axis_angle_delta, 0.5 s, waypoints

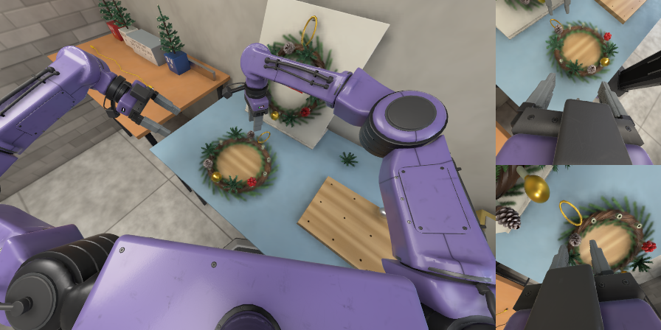R 562 43 134, 0 -1 -100, -90 -43 1, 43. L 462 298 206, 2 -71 -71, -100 -3 1, 84. Base. Camera 117 10 573, 51 7 -86, 13 -99 0

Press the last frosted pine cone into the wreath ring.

right position: -6.9 -18.8 2.5; rotation: -0.42 -0.37 0.83 13.3; gripper: 4.9
left position: 0.0 -0.1 0.0; rotation: 0.82 0.05 0.57 0.1
base: 0.0 0.0 0.0
